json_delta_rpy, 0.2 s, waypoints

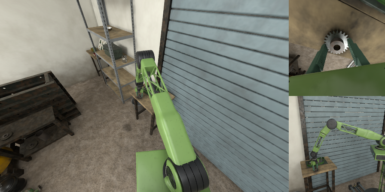R 950 171 21, 0 0 -100, -34 -94 0, 60. Base. Head -5 46. Camera 20 188 977, 69 -6 -72, -9 -100 0

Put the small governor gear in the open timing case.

{"arm": {"position": {"x": 0.1, "y": 0.0, "z": -0.2}, "grip": 0.20}, "base": {"forward": -0.1, "left": 0.2, "turn_left": 0.0}, "head": {"pan": 0.1, "tilt": 0.0}}
